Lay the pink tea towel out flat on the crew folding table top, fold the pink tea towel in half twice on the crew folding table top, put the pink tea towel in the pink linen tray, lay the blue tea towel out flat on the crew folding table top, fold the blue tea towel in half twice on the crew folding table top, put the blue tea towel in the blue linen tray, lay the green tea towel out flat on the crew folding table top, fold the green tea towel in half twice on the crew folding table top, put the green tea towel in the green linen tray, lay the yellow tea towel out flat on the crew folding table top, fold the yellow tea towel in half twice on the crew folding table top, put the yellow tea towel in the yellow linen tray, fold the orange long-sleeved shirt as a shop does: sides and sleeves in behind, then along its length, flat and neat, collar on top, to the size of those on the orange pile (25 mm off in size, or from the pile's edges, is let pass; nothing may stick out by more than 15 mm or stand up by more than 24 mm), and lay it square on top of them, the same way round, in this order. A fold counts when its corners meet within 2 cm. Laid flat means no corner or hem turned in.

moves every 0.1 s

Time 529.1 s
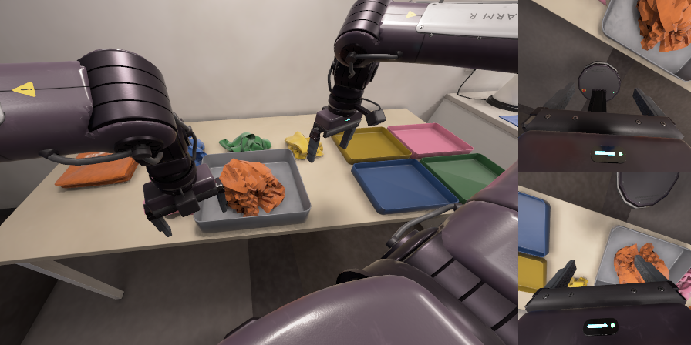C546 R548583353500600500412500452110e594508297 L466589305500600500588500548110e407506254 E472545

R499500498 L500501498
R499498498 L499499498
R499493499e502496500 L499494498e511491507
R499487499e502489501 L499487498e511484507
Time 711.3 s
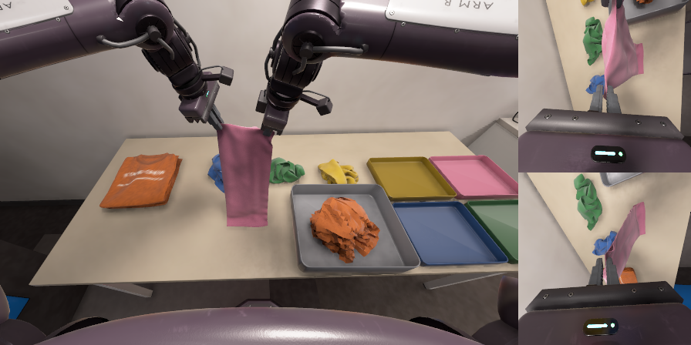C550 R505576356481591536480533407006e580512296 L472576362522593529481533408007e400516290 E500550

R500473523507489496490e502489492 L495473511506489497500
R500475522506490496500 L495475510506490497500
R498479519504491497500 L495479508505491497500
R498486514503494498500 L496485505503494498500
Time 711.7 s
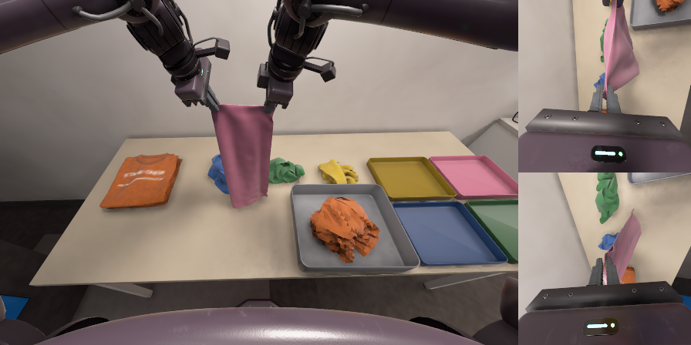C550 R505565366480589540497541409005e576508295 L470565367521589540497541409006e399514288 E500550

R499492508502497499500 L497492502501497499500
L498497500501498499500
R499499500501500500500
R499500499
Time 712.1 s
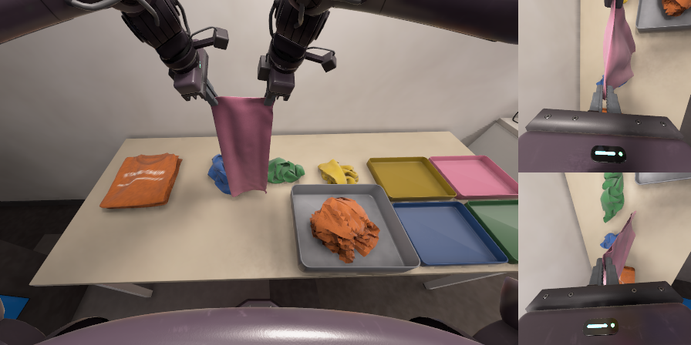C550 R505563368479589541500542409005e575507295 L470562368521588542501543410006e399513288 E500550

L497501498
hold
hold
hold
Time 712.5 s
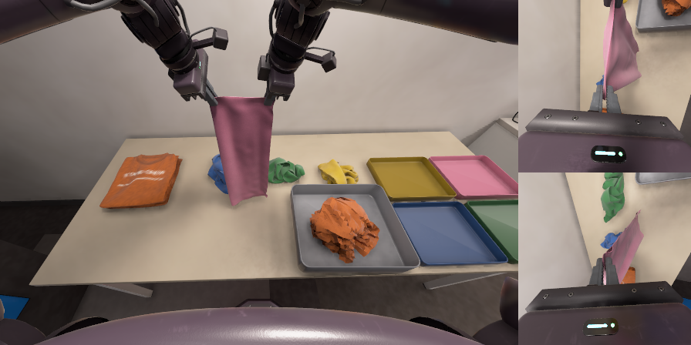C550 R505563369479589542499542409005e575507295 L470562368521588542501543410006e399513288 E500550

hold
hold
hold
hold
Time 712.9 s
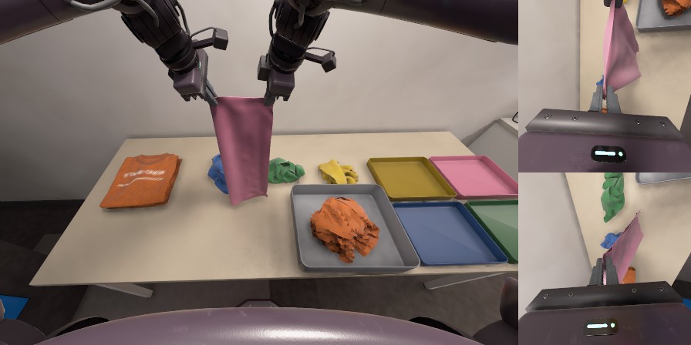C550 R505563369479589542499542409005e575507295 L470562368521588542501543410006e399513288 E500550

hold
hold
hold
hold
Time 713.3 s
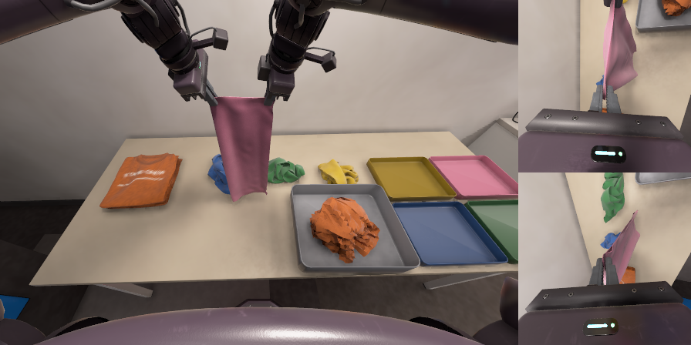C550 R505563369479589542499542409005e575507295 L470562368521588542500543410006e399513288 E500550

hold
hold
hold
hold
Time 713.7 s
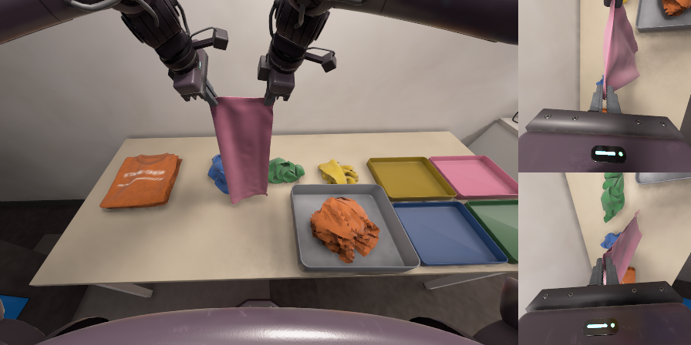C550 R505563369479589542499542409005e575507295 L470562368521588542501543410006e399513288 E500550

hold
hold
hold
hold
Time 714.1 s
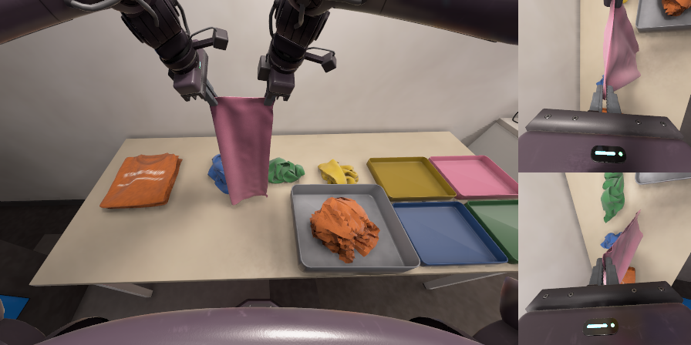C550 R505563369479589542499542409005e575507295 L470562368521588542501543410006e399513288 E500550

hold
hold
L498501498e512493503
R499501498 L498502497e512491502
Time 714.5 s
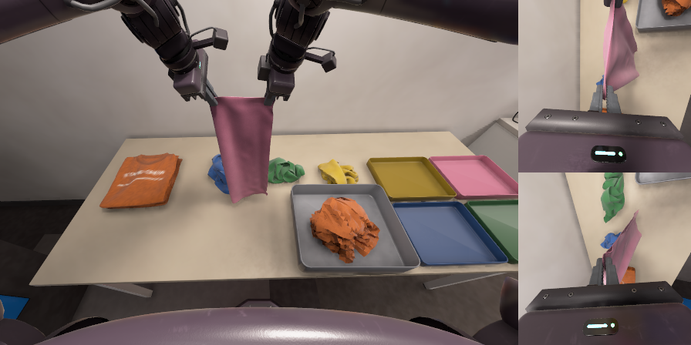C550 R505563369479589542499542409005e575507295 L470562368521588542501543410006e399513287 E500550

R499503496 L498503496499500500500e511491502
R499507493499499500500 L498508493e510492502
R499511490498499500500 L498512490498500500500e507495502
R499514488497500500500 L498514487497500500500
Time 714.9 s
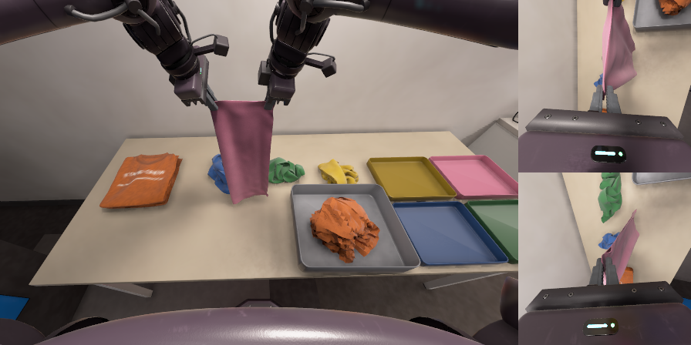C550 R505565366479589540500541409005e577508295 L470565366521589540500541409006e399511286 E500550

R498516486497500499500 L497516486497500500500
R498518484496500499500 L497519484497500500500
R498519481496500500500 L497520481496500500500
R498520479496500500500 L498520478496500500500
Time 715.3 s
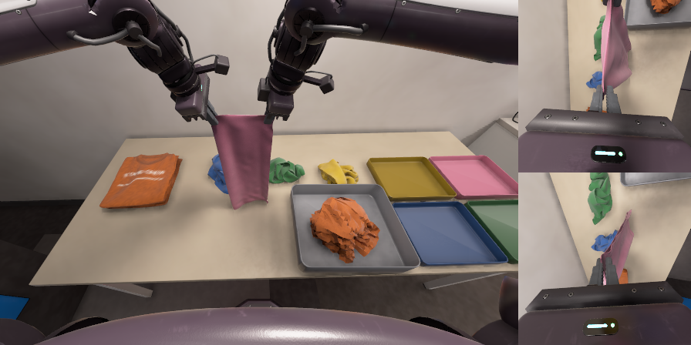C550 R505573360479591535500536407005e579511296 L470573359521591535500536407006e396514285 E500550

R499522477496500500500 L499520476496500500500
R499522476496500500500e516507496 L499521475496500500500
R499522475495499500500 L499522475495500500500
R500522475495499500500 L498522475495500500500
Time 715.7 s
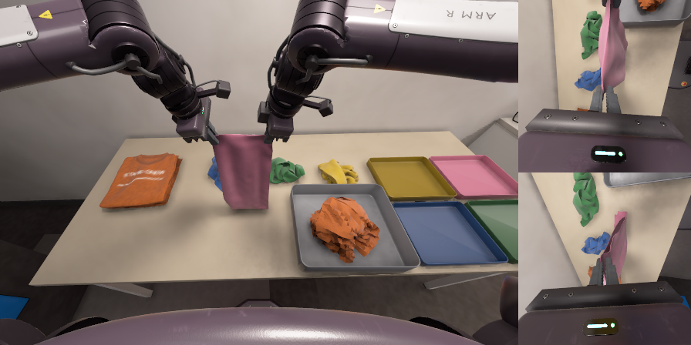C550 R505582350479593529500530405005e582513296 L470582349520593529500530405006e392518285 E500550

R500522476495500499500 L497522476495500500500e503501504
R499522477495500499500 L497522476495500500500e503501504
R499522477495500500500 L498521476496500499500e503502505
R499523476496500500500 L497522476496500500500e503503505
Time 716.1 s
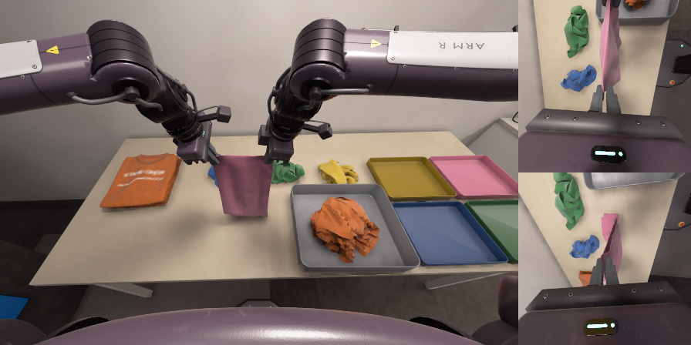C550 R505592340479595522500523403005e585517297 L470591339521595523500523403006e389521284 E500550

R499522475496500500500 L497522476495500500500
R499522475495500499500 L498523476495500500500
R499521476496500499500 L499524477496500500500
R499522476496500499500 L498524478496500500500
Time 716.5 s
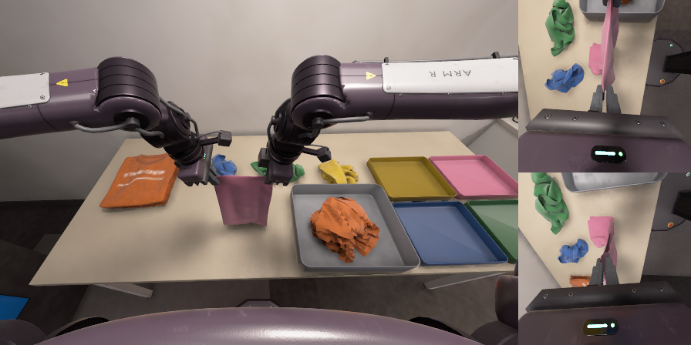C550 R505600331480596517500518402005e586521299 L470599330521596517500518402006e387525284 E500550

R499522476496500500500 L498523478496500501500
R499523477496500499500e511509498 L499524478497500501500
R499524477496499499500e508508499 L499525477497500501500
R497524478496499499500 L498524478496500500500
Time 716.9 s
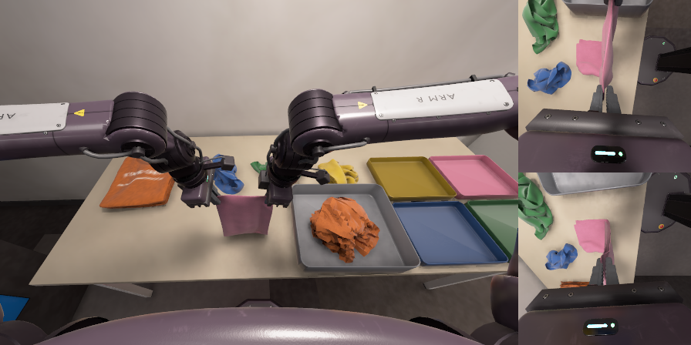C550 R505611320481598511500511401005e586525300 L470611320519597512500512401006e386529285 E500550

R497523479497500499500 L498523478496500500500
R498523478497500499500 L498523477496500501500
R499523478496500500500 L499523477497500501500
R499522478496500500500 L499523478497500500500
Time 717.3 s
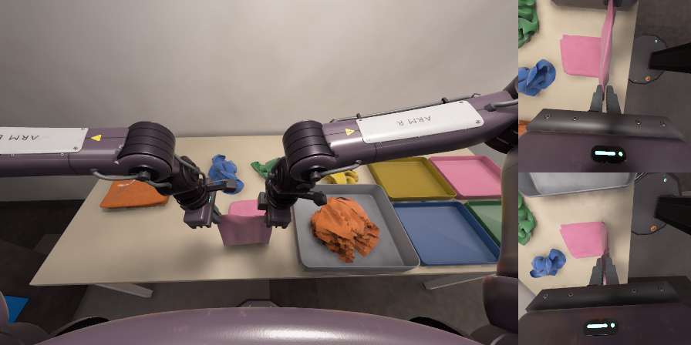C550 R505622311482598506500506400005e585531303 L470621310518598506500506400006e387533287 E500550

R498522479496500499500 L498523478496500500500
R498520481497500499500 L497521480497500501500
R499518483497500499500 L498518483498500501500
R499513487e509504497 L499513488498500500500
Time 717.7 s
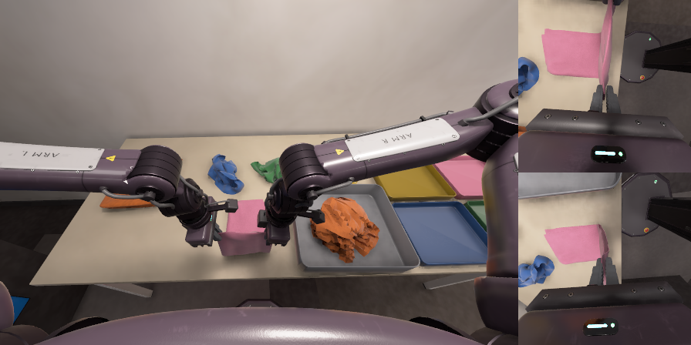C550 R505630302483598501500501400005e583536305 L470630302517599502500502400006e387537289 E500550

R499507492499500500500 L499507493
R499503496 L498503496
hold
hold
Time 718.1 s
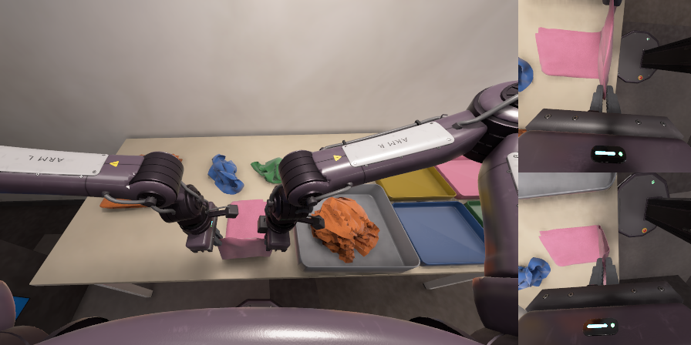C550 R505632300483598500500500400005e582537306 L470632300517598501500501400006e387538289 E500550

L498501500
hold
hold
hold
R498501500 L497501500
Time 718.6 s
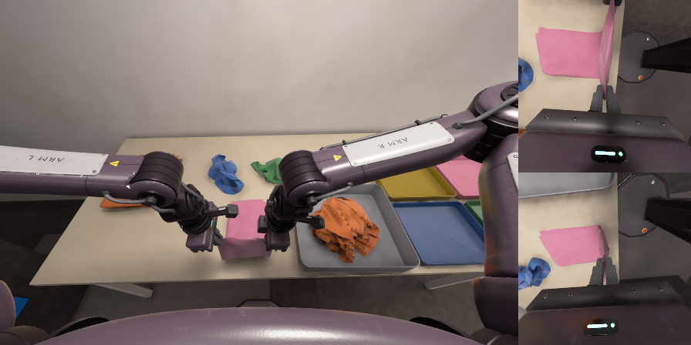C550 R505632301483598500500500400005e582537305 L470632300517598501500501400006e387538289 E500550

hold
hold
hold
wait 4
R499502502 L498503502
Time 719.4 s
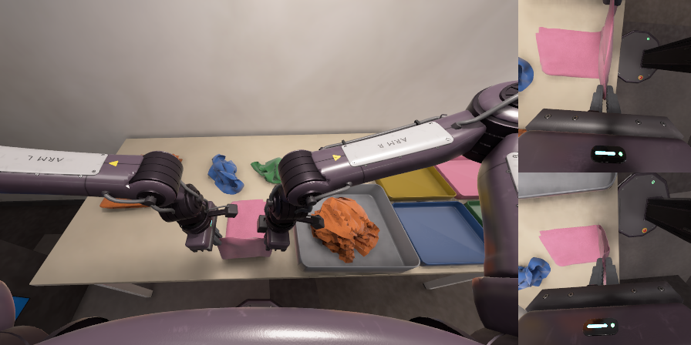C550 R505632301483598500500500400005e582537306 L470632300517598501500501400006e387539288 E500550

R499505506 L498506506
R498510513 L497511513
R498515519 L497516519
R498518523 L497519523
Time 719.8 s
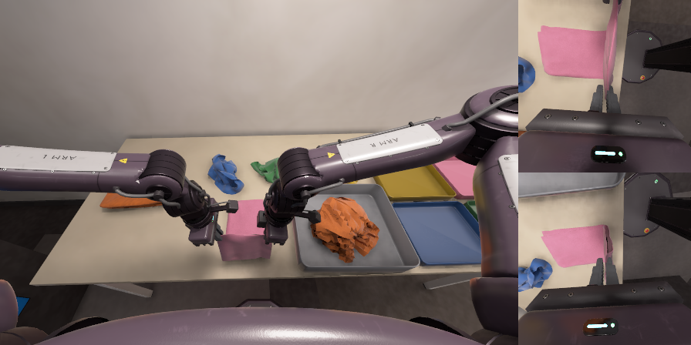C550 R505636307483598500500500400005e581539306 L469636306517598501500501400006e388541290 E500550

R498520525 L497520525
R498520526 L497520527500500500500
R499521525e502507500 L497521527e519504517
R500521526 L497521526e521504517
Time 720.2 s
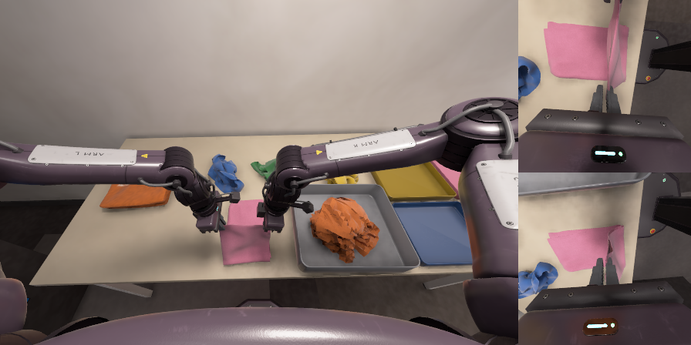C550 R504643316483598500500500400005e579544308 L469644316517599500500500400006e392544294 E500550

R500522526 L497521526
R499524524500500499500 L497523524
R499524523 L496524523
R498524523500500499500 L497525522500500501500
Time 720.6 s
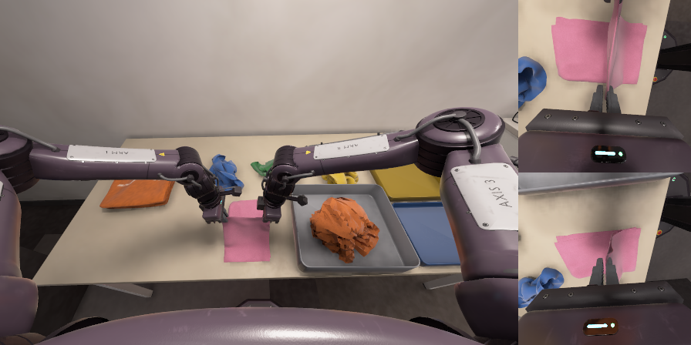C550 R504655329483599499500500400005e574549309 L468655329517598500500500400006e397549298 E500550

R499524523 L498526523
R500524522500500499500 L498525522501499502500
R499525522501500498500e488510502 L499524521
R499525523 L498524521500500501500e527511513
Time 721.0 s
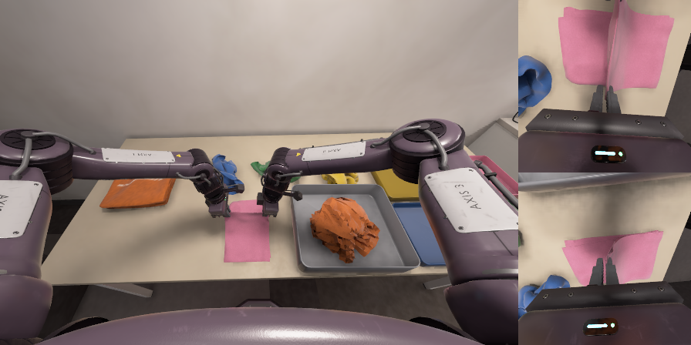C550 R504665339485599500500500400005e567555311 L468665339515599500500500400006e405555303 E500550

R498524522500500499500 L497524521500500501500e528511512
R498521520500500498500 L498522520501500502500
R499519517 L499521516
R499517514500500498500 L499519514501500502500
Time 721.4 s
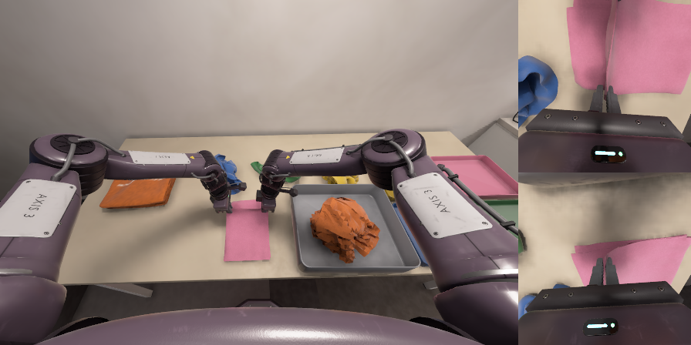C550 R504675348487599500500500400005e558561311 L468675348513599500500500400006e414560306 E500550

R499516513500500497500 L499517512500500503500
R499515511501500497500 L499515511500500503500
R498514509501500498500 L499513510
R499511507 L499510506501500501500
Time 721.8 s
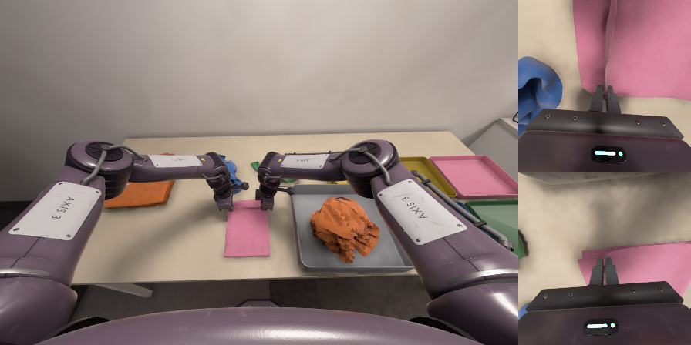C550 R504681354490600500500500400005e550567310 L468682353510600500500500400006e422565308 E500550

R499509503500500499500e499511497 L499508503
R499506502 L499506500
R499505500 L498503499
L498501500
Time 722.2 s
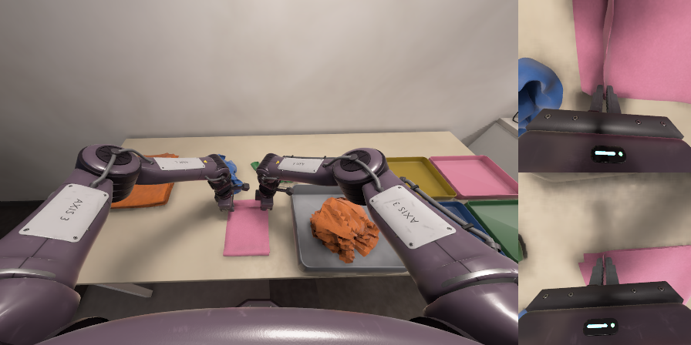C550 R504684355491600500500500400005e548571309 L468684354509600500500500400006e424567308 E500550

hold
L499501499
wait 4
L499500498
hold
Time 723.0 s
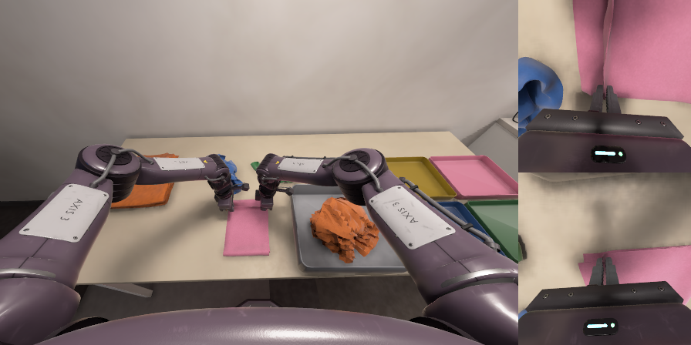C550 R504684355491600500500500400005e548571309 L468684354509600501500501400006e424567308 E500550

L499501499
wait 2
R499501499500500500514 L499500499500500500503
R499501499500500500504
R499501500500500500511 L499501500500500500510
